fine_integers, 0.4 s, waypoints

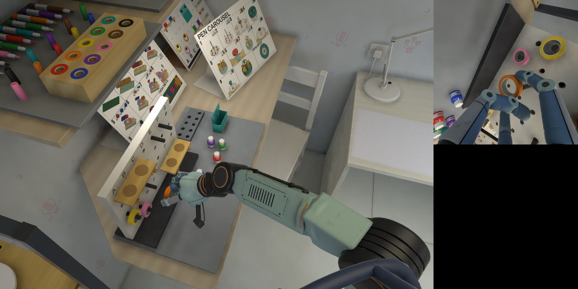R 532 -33 133, 69 17 -70, 68 16 71, 43, tips 0 29 102, 28 13 150, -26 12 150. Camera 155 264 938, 36 -51 -78, -84 -53 -4
53224,-3337,13321,15710,19763,8375,4312,0,2861,10231,2803,1281,15011,-2646,1246,14967

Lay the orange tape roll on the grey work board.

49531,-2399,10725,18012,22636,4146,2858,0,2865,10226,1654,1066,14744,-1547,1067,14674
